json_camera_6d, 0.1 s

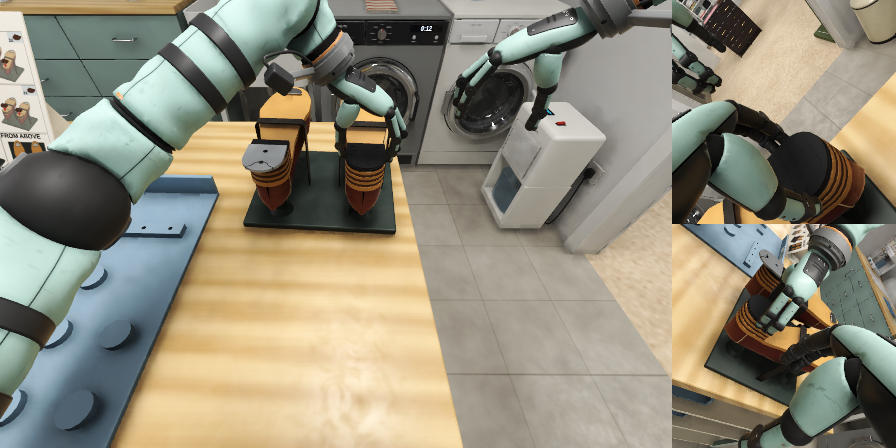R 201 -136 371, -1 67 74, -93 -28 24, 71, tips 13 -3 104, 17 80 105, 4 81 105. L 43 -102 423, 0 67 74, -100 -5 4, 52, tips 12 -7 105, 17 -72 105, 3 -72 105. Base. Head 0 29. Camera 398, 0 -67 -74
{"right": {"position": [0.201, -0.136, 0.371], "rotation": [-0.370, 0.689, -0.623, -0.929, -0.278, 0.244], "gripper": 0.071, "thumb": [0.013, -0.003, 0.104], "index": [0.017, 0.080, 0.105], "middle": [0.004, 0.081, 0.105]}, "left": {"position": [0.043, -0.102, 0.423], "rotation": [-0.068, 0.741, -0.668, -0.998, -0.051, 0.045], "gripper": 0.052, "thumb": [0.012, -0.007, 0.105], "index": [0.017, -0.072, 0.105], "middle": [0.003, -0.072, 0.105]}, "base": [0.000, 0.000, 0.000], "head": [-0.001, 0.499]}

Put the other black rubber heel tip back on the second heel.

{"right": {"position": [0.201, -0.136, 0.371], "rotation": [-0.370, 0.689, -0.623, -0.929, -0.278, 0.244], "gripper": 0.071, "thumb": [0.013, -0.002, 0.104], "index": [0.017, 0.080, 0.105], "middle": [0.004, 0.080, 0.105]}, "left": {"position": [0.043, -0.103, 0.422], "rotation": [-0.069, 0.741, -0.668, -0.998, -0.052, 0.044], "gripper": 0.037, "thumb": [0.014, -0.027, 0.103], "index": [0.017, -0.059, 0.104], "middle": [0.003, -0.066, 0.105]}, "base": [0.000, 0.000, 0.000], "head": [-0.002, 0.498]}
